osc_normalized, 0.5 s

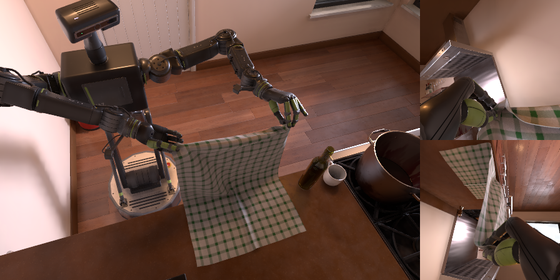R 494 195 1288, 71 63 31, -10 53 -84, 0, tips 14 38 125, 22 50 126, 3 47 126, -13 47 122, -27 48 109. L 496 572 1285, 84 10 -54, -45 -43 -78, 0, tips 15 -36 125, 22 -51 126, 3 -52 126, -12 -47 122, -27 -90 109. Camera 929 140 1946, -55 20 -81, 30 95 3

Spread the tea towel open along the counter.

[0.531, 0.016, -0.307, 0.177, 0.320, -0.185, 1.00, 0.000, 0.000, 0.000, 0.000, 0.000, 0.000, 0.000, 0.000, 0.000, 0.000, 0.000, 0.000, 0.000, 0.000, 0.000, 0.549, 0.014, -0.323, 0.009, 0.032, 0.149, 1.00, 0.000, 0.000, 0.000, 0.000, 0.000, 0.000, 0.000, 0.000, 0.000, 0.000, 0.000, 0.000, 0.000, 0.000, 0.000]
